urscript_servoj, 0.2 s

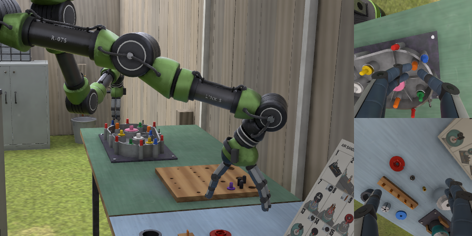R joints 3 72 4 11 -114 18, 706 -236 134, 0 -1 -100, 94 -34 0, 126, tips 0 -75 146, 12 74 147, -12 74 147. L joints 81 28 85 -8 -79 -166, 167 802 108, 2 -9 -100, -9 99 -10, 13, tips 0 17 146, 12 -10 145, -12 -16 147. Torso joints 655. Base. Camera 667 -1392 567, -10 97 -20, 99 11 3
servoj([0.0568, 1.2615, 0.0622, 0.1975, -1.9926, 0.3093]) # right
rq_move(0) # right
set_thumb([0.000, -0.075, 0.146]) # right
set_index([0.012, 0.074, 0.147]) # right
set_middle([-0.012, 0.074, 0.147]) # right
servoj([1.4101, 0.4802, 1.4842, -0.1322, -1.3750, -2.9038]) # left
rq_move(228) # left
set_thumb([0.000, 0.017, 0.146]) # left
set_index([0.012, -0.010, 0.145]) # left
set_middle([-0.012, -0.016, 0.147]) # left
set_torso([0.655])
set_base([0.000, 0.000, 0.0000])

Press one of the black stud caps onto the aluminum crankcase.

servoj([0.0570, 1.2604, 0.0644, 0.1977, -1.9938, 0.3093]) # right
servoj([1.3602, 0.4270, 1.5996, -0.1302, -1.4379, -2.9148]) # left
rq_move(226) # left
set_thumb([0.000, 0.017, 0.145]) # left
set_index([0.012, -0.014, 0.146]) # left
set_middle([-0.012, -0.015, 0.147]) # left
